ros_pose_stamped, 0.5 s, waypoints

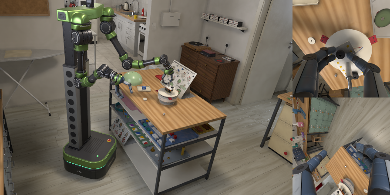R 505 -361 327, 62 -12 -78, -78 -1 -62, 72, tips 0 -45 145, 12 44 147, -12 44 147. L 669 292 186, -7 -2 -100, 95 31 -7, 27, tips 0 23 146, 12 -21 147, -12 -21 147. Base. Camera 1010 -1755 1093, -22 86 -47, 95 29 9
right_pose: {position: {x: 0.5048, y: -0.3613, z: 0.3269}, orientation: {x: -0.654, y: 0.678, z: -0.273, w: 0.192}}
right_gripper: {position: 0.0722}
right_thumb: {thumb_x: 0.0000, thumb_y: -0.0450, thumb_z: 0.1451}
right_index: {index_x: 0.0115, index_y: 0.0441, index_z: 0.1466}
right_middle: {middle_x: -0.0115, middle_y: 0.0444, middle_z: 0.1468}
left_pose: {position: {x: 0.6693, y: 0.2916, z: 0.1861}, orientation: {x: -0.588, y: -0.808, z: 0.029, w: 0.020}}
left_gripper: {position: 0.0267}
left_thumb: {thumb_x: 0.0000, thumb_y: 0.0226, thumb_z: 0.1455}
left_index: {index_x: 0.0115, index_y: -0.0212, index_z: 0.1468}
left_middle: {middle_x: -0.0115, middle_y: -0.0213, middle_z: 0.1466}
base: {forward: 0.0000, left: 0.0000, turn_left: 0.000}

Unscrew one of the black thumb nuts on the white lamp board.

right_pose: {position: {x: 0.5048, y: -0.3615, z: 0.3269}, orientation: {x: -0.654, y: 0.678, z: -0.273, w: 0.192}}
right_gripper: {position: 0.0727}
right_thumb: {thumb_x: 0.0000, thumb_y: -0.0450, thumb_z: 0.1452}
right_index: {index_x: 0.0115, index_y: 0.0442, index_z: 0.1465}
right_middle: {middle_x: -0.0115, middle_y: 0.0448, middle_z: 0.1468}
left_pose: {position: {x: 0.6687, y: 0.2913, z: 0.1863}, orientation: {x: -0.583, y: -0.812, z: 0.030, w: 0.019}}
left_gripper: {position: 0.0155}
left_thumb: {thumb_x: 0.0000, thumb_y: 0.0157, thumb_z: 0.1458}
left_index: {index_x: 0.0115, index_y: -0.0174, index_z: 0.1464}
left_middle: {middle_x: -0.0115, middle_y: -0.0163, middle_z: 0.1466}
